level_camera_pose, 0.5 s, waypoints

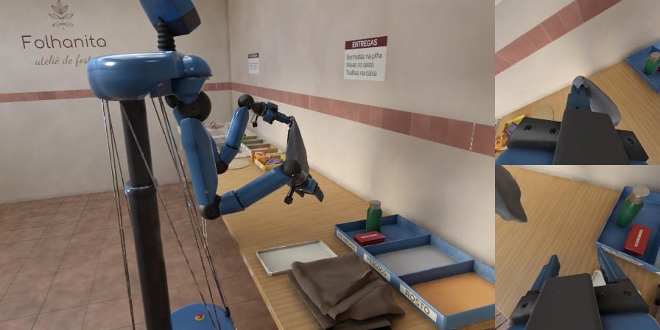R 241 521 1333, 44 68 58, 79 1 -61, 74. L 182 266 1676, 88 44 20, -7 53 -84, 2. Base. Camera 720, -1 28 96, 100 4 0
R560630583544568558579501439074 L546567669588544520493553416002 B500500500

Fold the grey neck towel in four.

R552628589544562565583500445072 L546567667586547519507526404000
